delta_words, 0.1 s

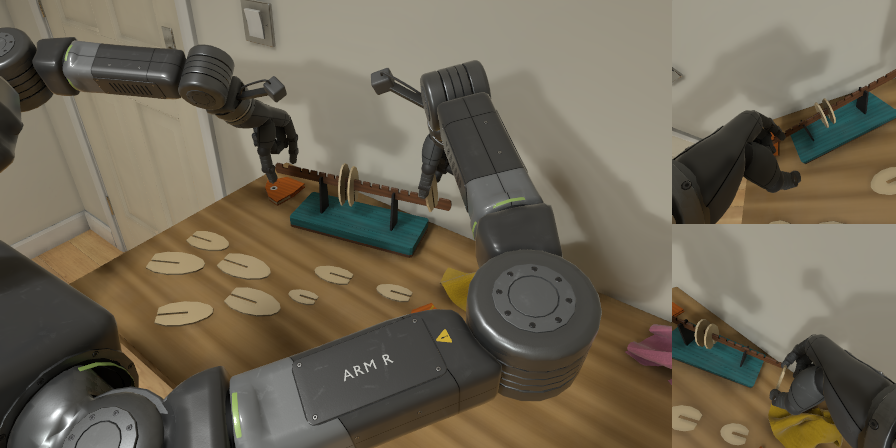R 134 434 701, -19 98 9, 50 2 86, 22, tips 15 20 124, 15 72 125, 7 43 70, -10 40 62, -22 40 56. L -111 457 812, 14 99 -7, -43 -1 -90, 35, tips 15 -12 125, 15 -82 125, 6 -43 74, -10 -41 66, -21 -39 59. Base. Camera 604, -2 59 81, 100 4 0

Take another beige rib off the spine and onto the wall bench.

R right 40 down 10 near 40 tipnear 3 cw 1 tipright 4 close 15t500503500i501497499m500500500r500500500l500500500 L right 53 up 10 away 12 tipnear 3 tipright 8 open 1t500500500i500500500m500500500r500500500l499500499 B500500500
